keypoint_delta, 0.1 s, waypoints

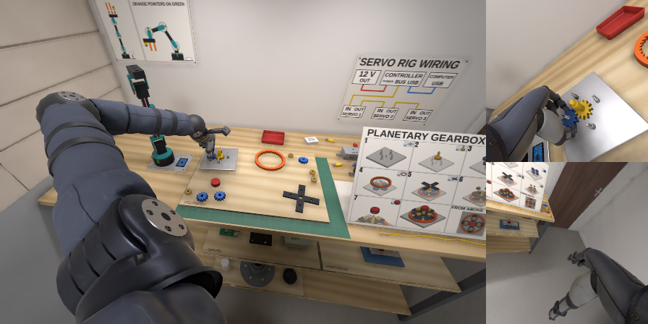R 534 278 -218, 0 100 0, 79 0 62, 96, tips 15 -12 123, 21 106 124, 4 106 125, -13 107 122, -28 104 102. L -136 512 661, 0 100 -2, -8 -2 -100, 18, tips 15 -24 124, 15 -69 125, 7 -45 62, -10 -43 56, -22 -42 51. Base. Head 52 40. Camera 546, 0 64 77, 100 0 0

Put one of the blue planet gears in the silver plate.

R501500499 L500500499500501506500500497t500501500i500500500m500500500r500500500l500500500 B500500500
